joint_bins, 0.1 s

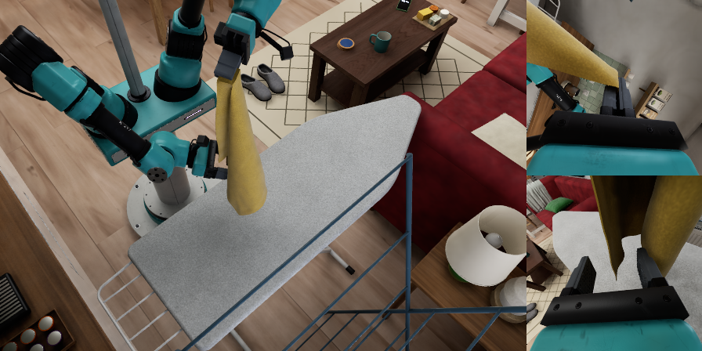R joints -8 30 115 121 36 -161, 596 -3 1056, 64 72 -27, 75 -66 0, 66. L joints -30 21 70 29 44 50, 632 -19 1425, 45 -82 -35, 32 -22 92, 2. Camera 1168 -358 2008, -43 35 -83, 63 78 0

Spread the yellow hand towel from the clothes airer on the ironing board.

128 128 128 128 128 128 178 128 128 128 128 128 128 1
